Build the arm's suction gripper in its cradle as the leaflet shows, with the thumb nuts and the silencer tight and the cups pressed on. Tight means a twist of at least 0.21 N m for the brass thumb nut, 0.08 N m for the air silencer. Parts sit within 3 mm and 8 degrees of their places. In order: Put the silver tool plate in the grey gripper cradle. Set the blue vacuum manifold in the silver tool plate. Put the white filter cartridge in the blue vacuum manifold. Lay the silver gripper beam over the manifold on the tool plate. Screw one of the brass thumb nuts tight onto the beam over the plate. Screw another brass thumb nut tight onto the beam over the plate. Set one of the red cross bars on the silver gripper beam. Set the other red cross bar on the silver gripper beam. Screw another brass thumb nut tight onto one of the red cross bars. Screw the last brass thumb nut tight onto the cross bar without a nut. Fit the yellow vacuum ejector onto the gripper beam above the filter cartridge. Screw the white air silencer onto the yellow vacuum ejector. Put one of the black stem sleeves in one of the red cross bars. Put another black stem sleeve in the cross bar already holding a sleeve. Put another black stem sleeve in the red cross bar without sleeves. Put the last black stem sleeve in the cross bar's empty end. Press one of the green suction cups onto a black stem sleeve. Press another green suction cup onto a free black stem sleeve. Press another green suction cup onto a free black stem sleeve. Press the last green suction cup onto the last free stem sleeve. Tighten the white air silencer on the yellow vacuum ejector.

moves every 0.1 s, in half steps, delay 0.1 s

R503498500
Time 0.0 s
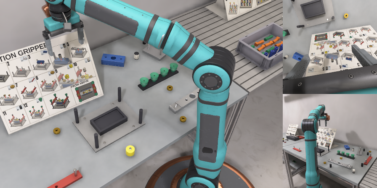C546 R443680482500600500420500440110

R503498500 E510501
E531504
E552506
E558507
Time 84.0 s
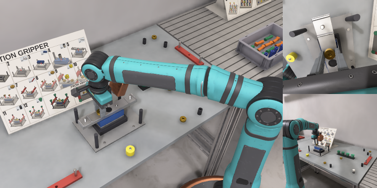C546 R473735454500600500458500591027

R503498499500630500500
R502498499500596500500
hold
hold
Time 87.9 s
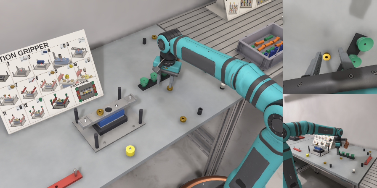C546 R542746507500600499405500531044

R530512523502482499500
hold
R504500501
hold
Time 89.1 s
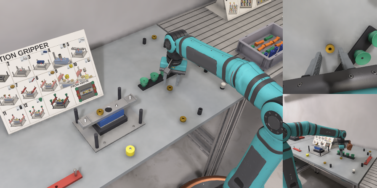C546 R547749511500600500402500521044

R498542498
R500536498
R502524498
R502516498
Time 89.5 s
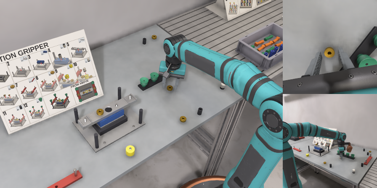C546 R547755511500600500402500521044

hold
hold
hold
R500498498500500500471
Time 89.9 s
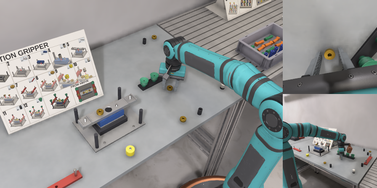C546 R547757511500600500402500521044

hold
hold
hold
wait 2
R500474498
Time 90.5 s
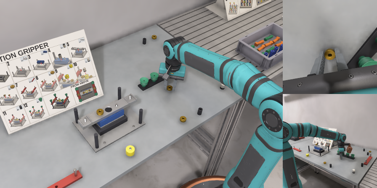C546 R546757511500600500402500521026

R494452493500496500500
R477438478500484500500
R458442464500472500500
R443448454500462500500
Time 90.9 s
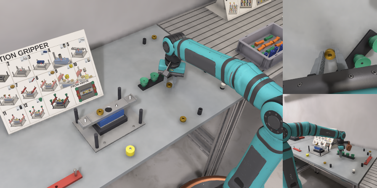C546 R543749509500600500401500514026

R436452448500458500500
R436454447500456500500
R435454445500456500500
R435456445500456502500
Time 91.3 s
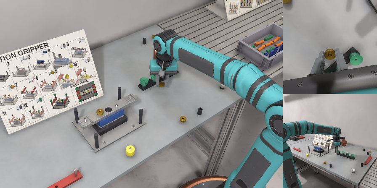C546 R533741500501600500401501489026

R434456446500456502500
R434456446498456502500
R435458447498456501500
R435456446498456499500
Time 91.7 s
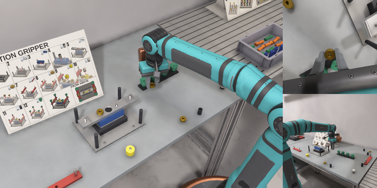C546 R522734491501600500407501464026

R435456447500456500500
R435456446500456500500
R434460446499456502500
R433468444499456502500
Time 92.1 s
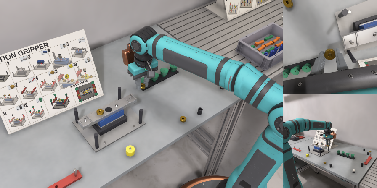C546 R510727483501600501419501442026

R434478445499456502500
R432488444499454502500
R432496444499454501500
R432508445499454501500
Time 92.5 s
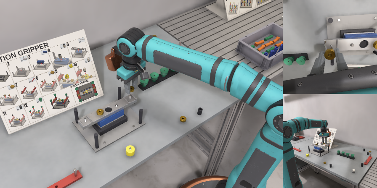C546 R500725475501600501434501425026

R436518447498456501500
R446522455498464501500
R460522466500472500500
R478514480
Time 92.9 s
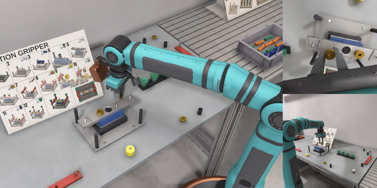C546 R489728466501600500456501410026

hold
R498500496
hold
hold
hold
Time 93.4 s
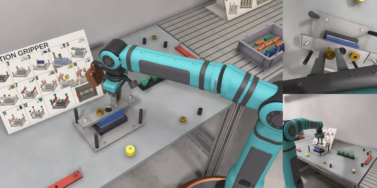C546 R488730465501600500458501409026

hold
R504496500
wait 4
R504508498
R504516498499500503500
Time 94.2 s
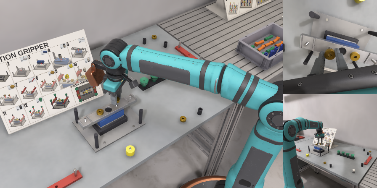C546 R488729465501600500458501409026

R504518498
R504516500
R504512498
R502512499
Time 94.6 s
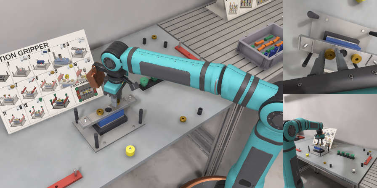C546 R488732465500600500458500409026

R502508499
hold
hold
R502504499500542500500
